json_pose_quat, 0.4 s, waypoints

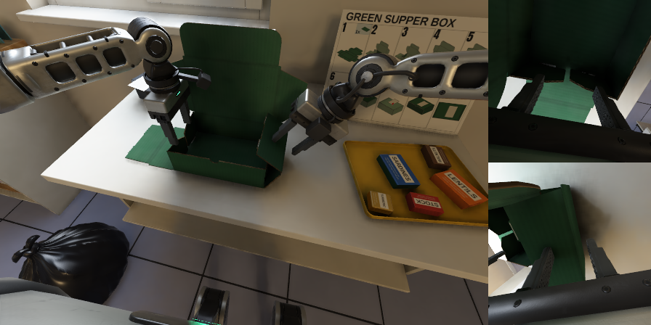R 460 -31 92, 4 52 -85, -7 -85 -52, 50. L 476 242 82, 1 -1 -100, -100 6 -1, 73. Base. Camera 113 12 426, 63 11 -77, 17 -99 0
{"right": {"position": [0.460, -0.031, 0.092], "rotation": [0.271, -0.962, 0.036, -0.008], "gripper": 0.050}, "left": {"position": [0.476, 0.242, 0.082], "rotation": [0.001, -0.686, 0.727, -0.007], "gripper": 0.073}, "base": [0.000, 0.000, 0.000]}

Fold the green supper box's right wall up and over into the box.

{"right": {"position": [0.462, -0.008, 0.083], "rotation": [0.378, -0.925, 0.034, -0.013]}, "left": {"position": [0.474, 0.245, 0.066], "rotation": [-0.002, -0.687, 0.727, 0.000], "gripper": 0.074}}
